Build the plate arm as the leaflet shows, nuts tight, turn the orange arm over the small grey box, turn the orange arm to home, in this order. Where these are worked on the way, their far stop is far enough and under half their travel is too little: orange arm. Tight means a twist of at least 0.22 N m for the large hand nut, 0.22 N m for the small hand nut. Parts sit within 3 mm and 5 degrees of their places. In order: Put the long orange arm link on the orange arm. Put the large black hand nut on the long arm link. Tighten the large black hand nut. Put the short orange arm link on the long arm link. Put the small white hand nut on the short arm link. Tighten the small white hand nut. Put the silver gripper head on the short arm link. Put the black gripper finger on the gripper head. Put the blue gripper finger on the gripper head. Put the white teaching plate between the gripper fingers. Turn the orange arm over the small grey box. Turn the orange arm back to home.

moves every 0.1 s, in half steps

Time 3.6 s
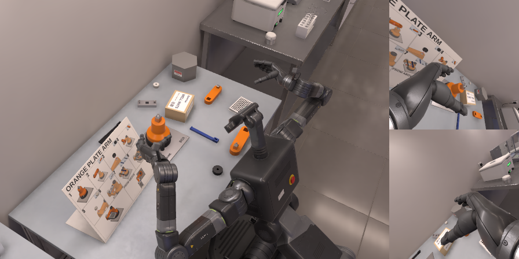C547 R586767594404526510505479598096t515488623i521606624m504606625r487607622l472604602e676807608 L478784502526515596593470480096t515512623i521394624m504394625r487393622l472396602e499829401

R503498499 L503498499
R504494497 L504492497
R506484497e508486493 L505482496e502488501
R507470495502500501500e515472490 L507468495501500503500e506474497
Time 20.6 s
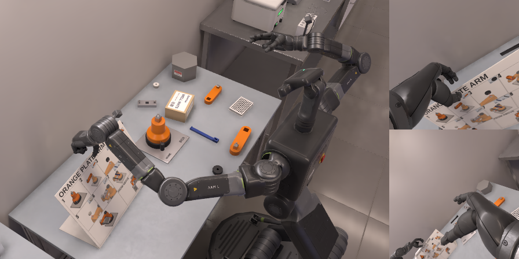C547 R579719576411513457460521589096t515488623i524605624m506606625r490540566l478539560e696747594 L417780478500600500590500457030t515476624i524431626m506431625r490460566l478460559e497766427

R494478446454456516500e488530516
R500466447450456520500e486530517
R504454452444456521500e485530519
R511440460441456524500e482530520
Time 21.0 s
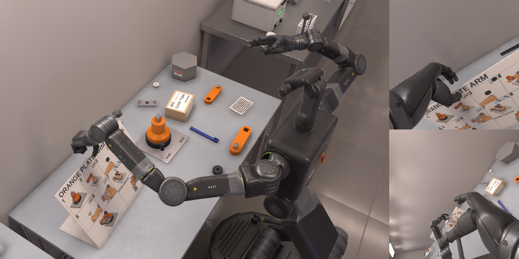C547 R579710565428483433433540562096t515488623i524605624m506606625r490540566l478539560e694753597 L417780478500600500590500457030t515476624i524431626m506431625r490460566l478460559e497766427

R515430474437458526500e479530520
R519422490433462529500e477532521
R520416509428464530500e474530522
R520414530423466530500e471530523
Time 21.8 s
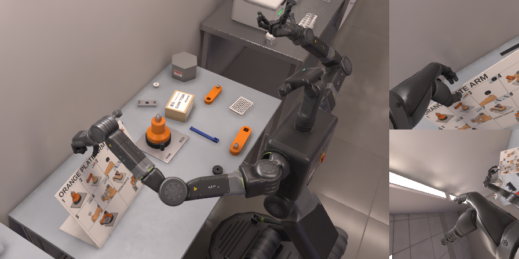C547 R586681577471410467407534489096t515488623i524605624m506606625r490540566l478539560e684763605 L417780478500600500590500457030t515476624i524431626m506431625r490460566l478460559e497766427

R473478618409486506500
R459504622410490497500e459516520
R445530618409492490500e457512519
R429556609411492479500e455508518
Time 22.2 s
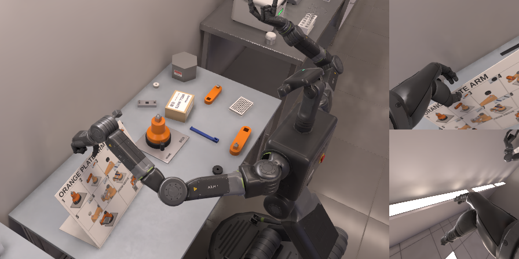C547 R577681606470409530409518463096t515488623i524605624m506606625r490540566l478539560e676766609 L417780478500600500590500457030t515476624i524431626m506431625r490460566l478460559e497765427

R417580594413492472500e455506518
R409602575418492463500e453504517
R407622551421490453500e454500516
R409636522427488445500
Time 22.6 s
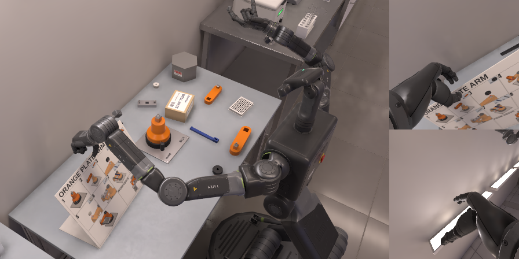C547 R559704621448447568416516449096t515488623i524605624m506606625r490540566l478539560e667767613 L417780478500600500590500457030t515476624i524431626m506431625r490460566l478460559e497765427

R418644495433484439500
R429648471440482436500
R444648452446480433500e456486509
R464642438452478430500e457480508
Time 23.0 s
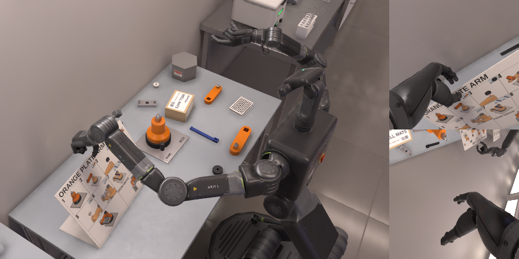C547 R545731617431495572429525434096t515488623i524605624m506606625r490540566l478539560e658766615 L417781478500600500590500457030t515476624i524431626m506431625r490460566l478460559e497765427

R485630432457474430500e465478505
R505614430459474431500e463480504
R521596434464474434500e469476503
R534578436467474436500e473478503
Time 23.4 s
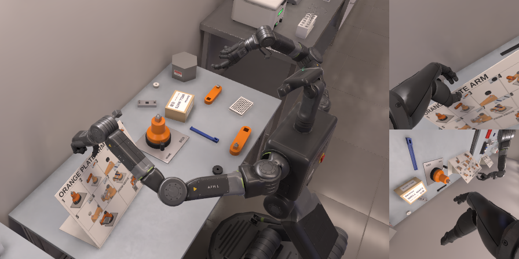C547 R545758602431550552459531415096t515488623i524605624m506606625r490540566l478539560e651762616 L417781478500600500590500457030t515476624i524431626m506431625r490460566l478460559e497765427

R544560442469472441500e478480502
R552544444470470444500e477480501
R556530449471470449500e484478500
R557516452474470456500e482478499
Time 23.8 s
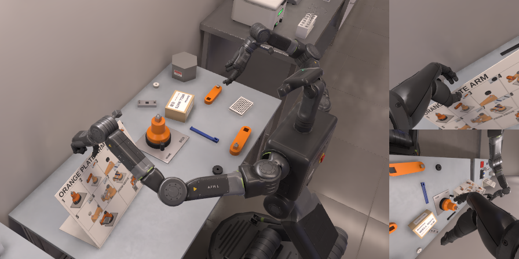C547 R556768591447580527487524404096t515488623i524605624m506606625r490540566l478539560e647758616 L417781478500600500590500457030t515476624i524431626m506431625r490460566l478460559e497765427

R557504456477472459500e487478499
R557496461478472462500e487480499
R555490464477472467500e488480498 Le500500500
R552484469477472471500e488484498
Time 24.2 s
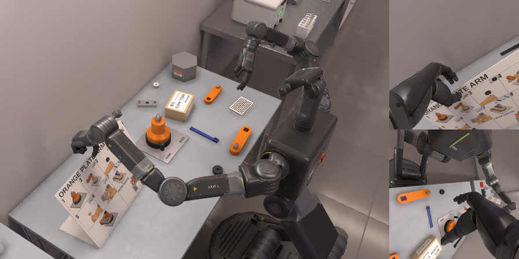C547 R565768583462592508507511401096t515488623i524605624m506606625r490540566l478539560e645753616 L417781478500600500590500457030t515476624i524431626m506431625r490460566l478460559e497765427

R546480475480474475500e490484497
R541478480482476479500e492486498
R537480484485480482500e492488498
R533478486487482486500e492488498
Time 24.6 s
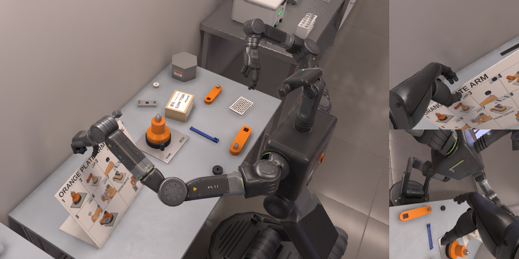C547 R575764578478597489526495403096t515488623i524605624m506606625r490540566l478539560e644751615 L417781478500600500590500457030t515476624i524431626m506431625r490460566l478460559e497765427

R528480491489484487500e492488498
R525482491490486490500e492488498
R519486495493490492500e497490498
R514488496494492494500
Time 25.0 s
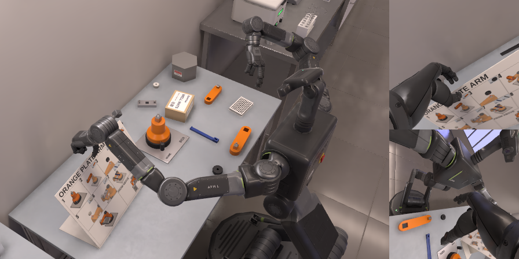C547 R579761576485597482533488406096t515488623i524605624m506606625r490540566l478539560e643748615 L417781478500600500590500457030t515476624i524431626m506431625r490460566l478460559e497765427

R510494499
R505496498
hold
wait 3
R505498498
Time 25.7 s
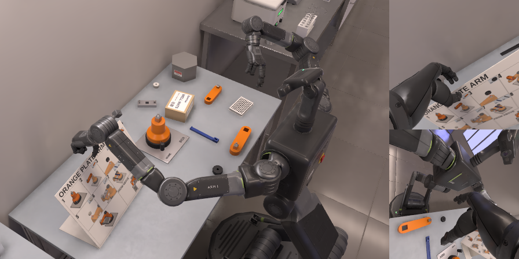C547 R580760576486597481534486407096t515488623i524605624m506606625r490540566l478539560e642748615 L417780478500600500590500457030t515476624i524431626m506431625r490460566l478460559e497765427

hold
hold
hold
R502520497500496500500t500501500i500496501m500498500 L517486498
R500546491501490503500t500507501i500492501m500493500 L534472496501502503500
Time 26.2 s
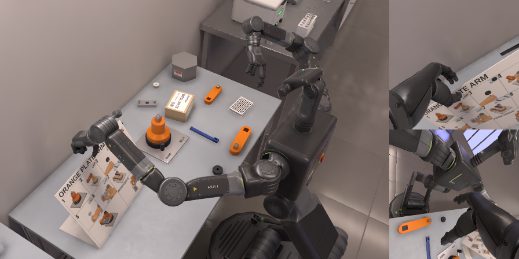C547 R580760576486597481535486407096t515488623i524605624m506606625r490540566l478539560e643749615 L417780478500600500590500457030t515476624i524431626m506431625r490460566l478460559e497765426

R500578484503482504500t500511501m500488500 L563462490504506509500
R500596479503476504500t500507501i500495500m500495500e494532503 L587460485508512514500
R499608477504470505500t500504500i500496500m500495500e485532503 L608462480513520521500
R499608477503466506500t500509501i499494501m500495500r500500499l501500499e480532503 L616462481516524525500
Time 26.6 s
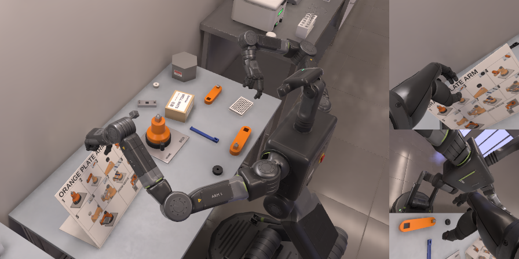C547 R580776573487597480546488412084t515498624i524596625m506597625r490540566l478539560e642755616 L429774476493600503588508453030t515476624i524431626m506431625r490460566l478460559e502768411

R499610477505462507500t500501500i500499500m500498500r499500500 L618466482519528527500
R498608478503460506500t500499500 L615470484519528527500
R497606480502460508500 L611472482522528526500
R497606480502462508500e467540497 L613470483523528524500
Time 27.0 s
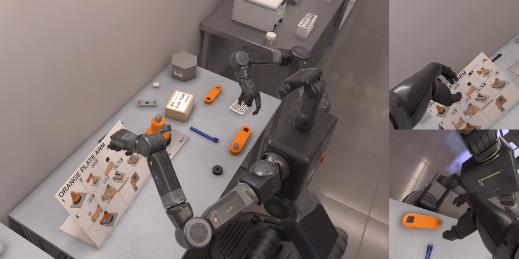C547 R579800568488597479570493429079t515500625i524594626m506594625r490540566l479539559e636763616 L453767472474595520573533439030t515476624i524431626m506431625r490460566l478460559e518766388

R500608479502464508500e468540496 L617468483522528522500
R498612478502464508500e464540494 L620468483523526520500
R499608481501468507500 L600472485519520515500
R498602483501474507500 L575478489513514510500
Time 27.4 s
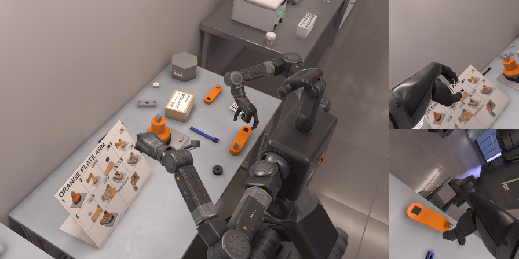C547 R578822563488597477585498447080t515500625i524594625m506594625r490540566l479539559e629771615 L474762469466587537557550435030t515476624i524431626m506431625r490460566l478460559e542754371

R498588487500482504500 L543486497507508504500
R498568492501490503500
R497536496
R501514498
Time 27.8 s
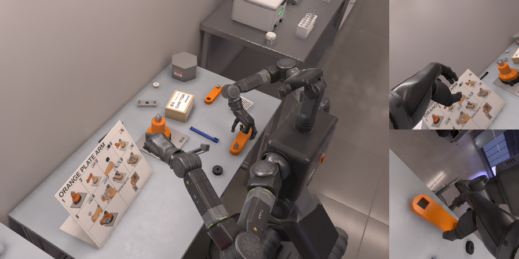C547 R578836561489597477589500455080t515500625i524594625m506594625r490540566l479539559e626778614 L480760469466585541553553434030t515476624i524431626m506431625r490460566l478460559e548752368

Rr501500500
R502498501 L502498501
hold
hold
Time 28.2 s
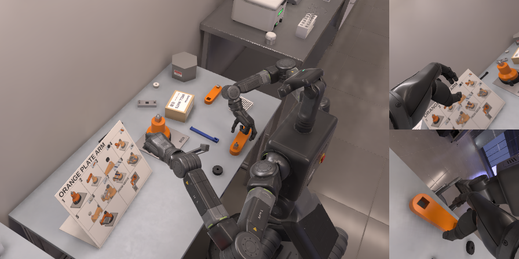C547 R578836561488597477589500455080t515500625i524594625m506594625r491540566l479539559e626778614 L480760469466585541554553434030t515476624i524431626m506431625r490460566l478460559e548752368

hold
R498498503 L501498503
L503498504
R498500503
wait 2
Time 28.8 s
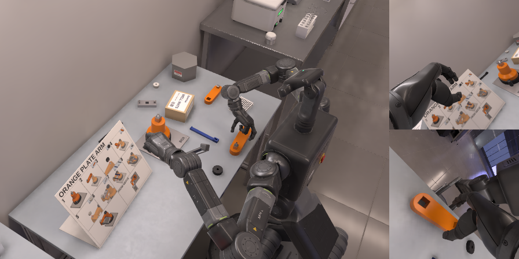C547 R577836561488597477589500455080t515500625i524594625m506594625r491540566l479539559e626778614 L480760469466585541554553434030t515476624i524431626m506431625r490460566l478460559e548752368

hold
R502516501t500504500i500495500m500495500
R503532502
R503548502t500504500i500495500m500495500e497516496
R501548503t500504500i500495500m500495500
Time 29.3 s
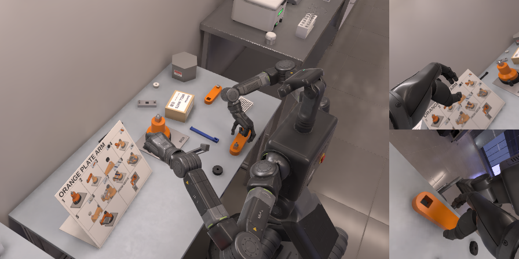C547 R578840561488597477589500455072t515503625i524590625m506590625r491540566l479539559e626780613 L480760469466585541554553434030t515476624i524431626m506431625r490460566l478460559e547752368

R501542503i500495500m500495500
R502532501t500504500i500495500m500495500
R502518501t500504500i500495500m500495500
Ri500495500m500495500
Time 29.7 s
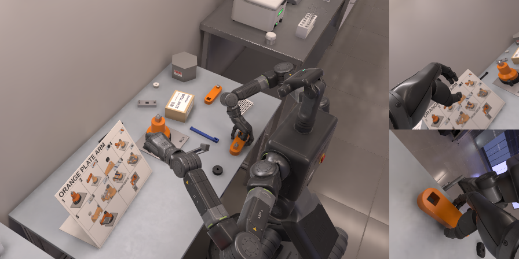C547 R578848561488597477589500455061t515507625i524583625m506584625r491540566l479539559e626783613 L480760469466585541554553434030t515476624i524431626m506431625r490460566l478460559e547752368

Rt500504500i500495500m500495500
R501500503t500504500i500495500m500495500
Rt500504500i500499500m500495500
Rt500499500m500499500
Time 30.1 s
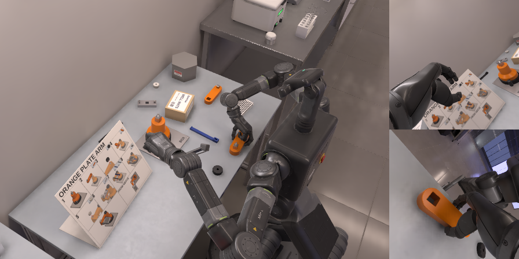C547 R578848561488597477589500455052t515511625i524579626m506578626r491540566l479539559e626783613 L480760469466585541554553434030t515476624i524431626m506431625r490460566l478460559e547752368

Rt501511499i499494499m500495499r499500499
Rt502524496i499488498m500489497r500500497l500500498
Rt502532493i499484497m500485495r500500497
Rr500500497l501500497
Rt502532492i498482497m500483495r500500497
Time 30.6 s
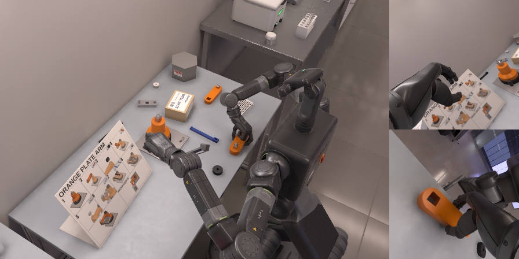C547 R578848561488597477589500455048t515514624i524577625m506577625r490540563l479539557e626783613 L480760469466585541554553434030t515476624i524431626m506431625r490460566l478460559e548752368

R502498501r500500497l501501498
Rr500500497l500500498
hold
Rr500501497l500500498
R502492501
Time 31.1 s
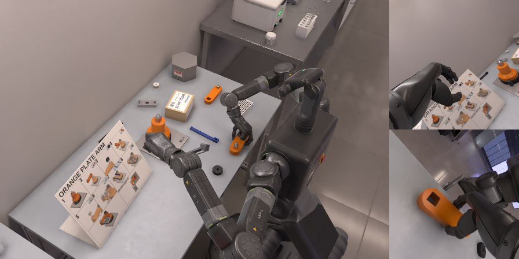C547 R578848561488597477589500455048t515514624i524576625m507577625r491540558l479539553e626783613 L480760469466585541554553434030t515476624i524431626m506431625r490460566l478460559e547752368

R502484501
R499468502r499501499l500501499
R499454502
R499438502
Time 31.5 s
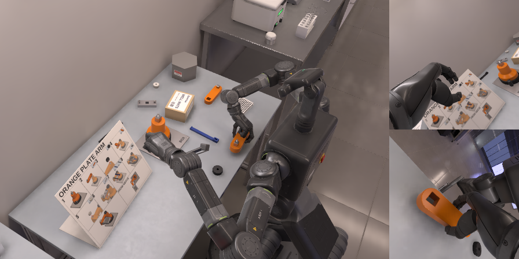C547 R578842562488597477589500455048t515514624i524577626m507577625r490541557l478540552e626781613 L480760469466585541554553434030t515476624i524431626m506431625r490460566l478460559e547752368

R502426501r500501499l500501499
R502426501e502464505
R502436501e500466504
R502458501
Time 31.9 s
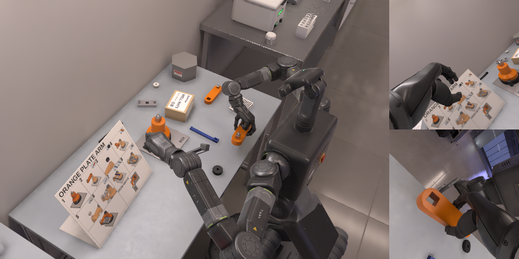C547 R578830561488597477589500455048t515514624i524577626m507577625r490542556l478541551e627775614 L480760469466585541553553434030t515476624i524431626m506431625r490460566l478460559e548752368

R502480501
hold
hold
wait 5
B502499504
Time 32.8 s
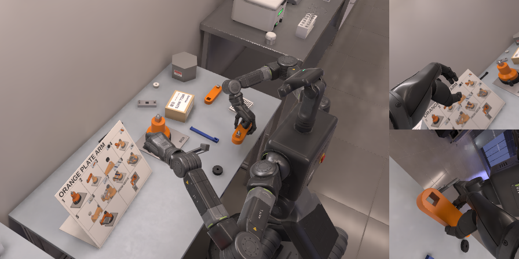C547 R578828561488597477589500455048t515514624i524577626m507577625r490542556l478541551e627774614 L480760469466585541554553434030t515476624i524431626m506431625r490460566l478460559e548752368

B507496514
B514492529
R499500506500500500500 B522487545
B528484558
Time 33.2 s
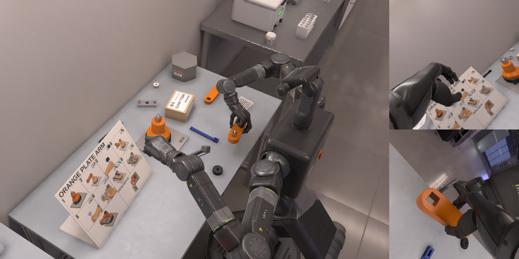C547 R570828563490597476592500462048t515514624i524577626m507577625r490542556l478541551e615774620 L480760464463585539558553439030t515476624i524431626m506431625r490460566l478460559e554752369

B534481568
B537480574
B537480575
B536481573
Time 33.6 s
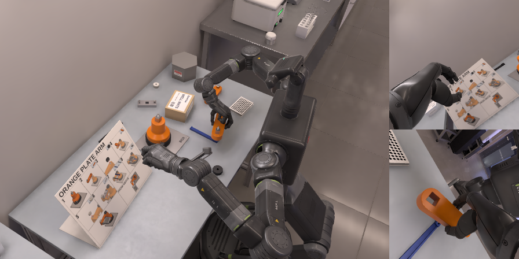C547 R547828568495597475598500481048t515514624i524577626m507577625r490542556l478541551e580774632 L478760452456585530570553451030t515476624i524431626m506431625r490460566l478460559e571752374

B533482567
B530484560
B523487547
B516491533
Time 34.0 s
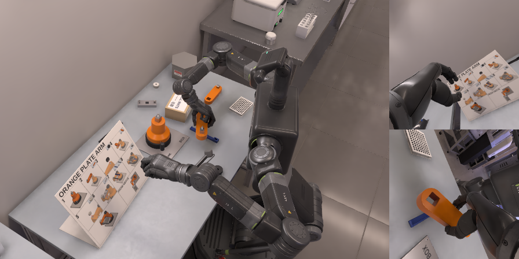C547 R527828568500597474600500498048t515514624i524577626m507577625r490542556l478541551e549774636 L479760442452585522577553464030t515476624i524431626m506431625r490460566l478460559e585752380

B507495517
hold
hold
hold
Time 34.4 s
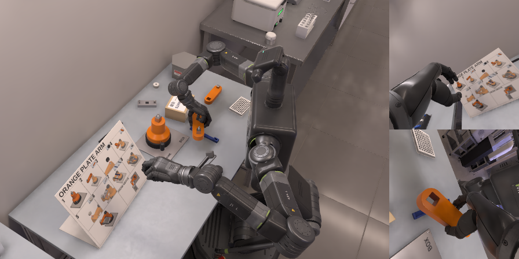C547 R525828567500597474600500501048t515514624i524577626m507577625r490542556l478541551e543774636 L481760439451585521578553467030t515476624i524431626m506431625r490460566l478460559e587752382

hold
hold
hold
hold
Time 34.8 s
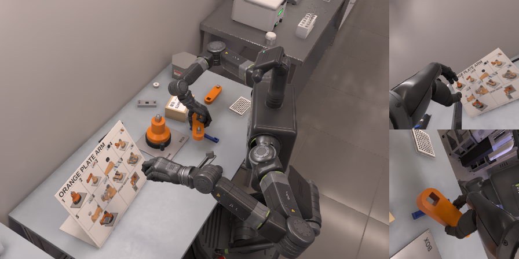C547 R525828567500597474600500501048t515514624i524577626m507577625r490542556l478541551e543774636 L480760440451585521578553467030t515476624i524431626m506431625r490460566l478460559e587752382

Rt503533492i499483496m499483495r500501500
hold
hold
R494474499500502500500
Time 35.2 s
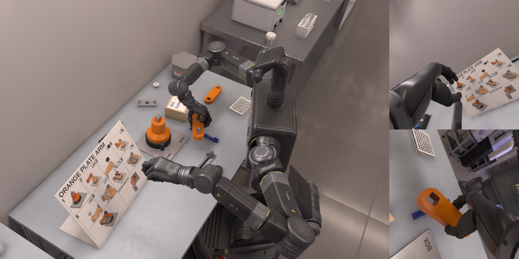C547 R525828567500597474600500501048t516513624i524576625m506576625r490543556l478541551e543774636 L481760439451585521578553467030t515476624i524431626m506431625r490460566l478460559e587752382

R484452496500506500500
R460430485500512500500
R440426476500518500500
R422424467500522500500e458466465
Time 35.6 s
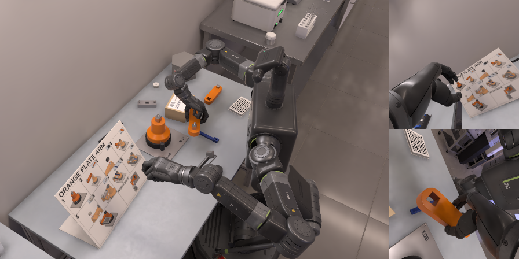C547 R518817564499597474600500494048t516513624i524576625m506576625r490543556l478541551e540770634 L481760440451585521578553467030t515476624i524431626m506431625r490460566l478460559e587752382

R414430465500526500500e456466459
R410436463499528502500e457468455
R409442462497528501500e457470450
R406444463499528502500e459470447
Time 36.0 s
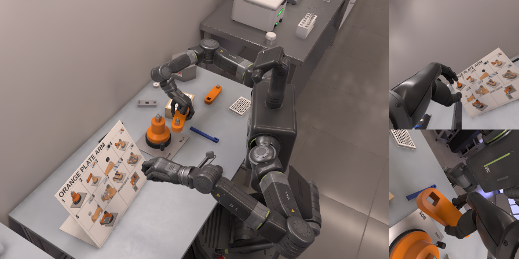C547 R501805557494597475597500477048t516513624i524576625m506576625r490543556l478541551e531764625 L480760439451585521578553467030t515476624i524431626m506431625r490460566l478460559e587752382

R406446463500530500500e456472439
R404448462499528502500e456472432
R404456459499526502500e459474426
R403474461499522502500e458480416
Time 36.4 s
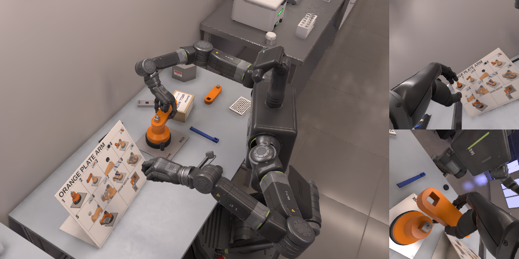C547 R484797550491597476592499461048t516513624i524576625m506576625r490543556l478541551e523759612 L480760439451585521578553467030t515476624i524431626m506431625r490460566l478460559e587752382

R409492462501520503500e461490414
R434518474501512503500e475504435
R464534487501506503500e485514462
R487532499e494514485
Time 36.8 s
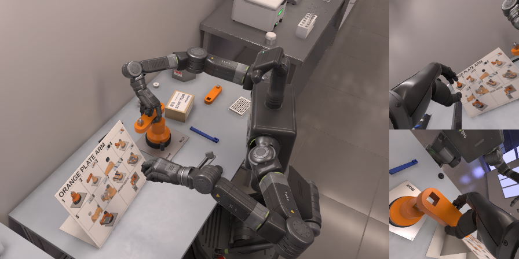C547 R468798544488597477587499451048t516513624i524576625m506576625r490543556l478541551e517759599 L480761439451585521578553467030t515476624i524431626m506431625r490460566l478460559e587752382

R499512502499502502500
hold
hold
hold
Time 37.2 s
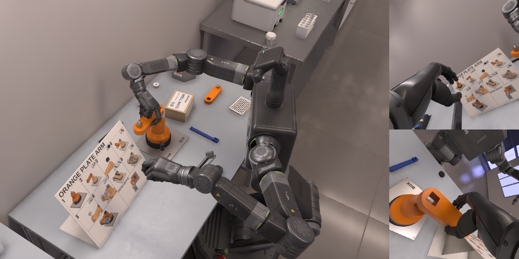C547 R467800544487596477587499450048t516513624i524576625m506576625r490543556l478541551e517760599 L480760440451585521578553466030t515476624i524431626m506431625r490460566l478460559e587752382

hold
hold
R503494504
hold
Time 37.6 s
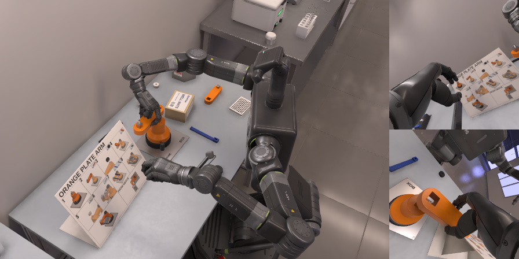C547 R467800544487596477587500450048t516513624i524576625m506576625r490543556l478541551e517760599 L480760439451585521578553467030t515476624i524431626m506431625r490460566l478460559e587752382

hold
hold
R505506503498498503500
R509516505495498504500
R509524505494498506500
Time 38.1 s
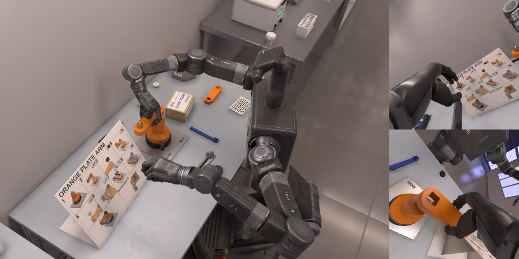C547 R468801544486596476587500451048t516513624i524576625m506576625r490543556l478541551e517761601 L480760439451585521578553467030t515476624i524431626m506431625r490460566l478460559e587752382

R507522504494498503500
R504516505490498506500
R504510505487500507500
R500502504486500508500
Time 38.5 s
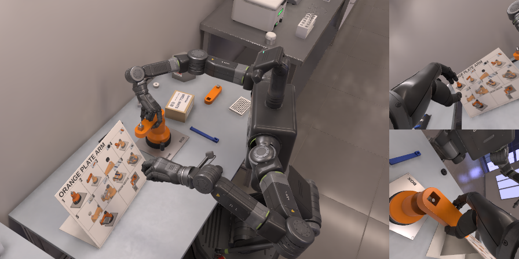C547 R468806544483594470587501452048t516513624i524576625m506576625r490543556l478541551e519765605 L480760439451585521578553467030t515476624i524431626m506431625r490460566l478460559e587752382

R501500503489500508500
R500498500493500505500
R501498498
R504498497
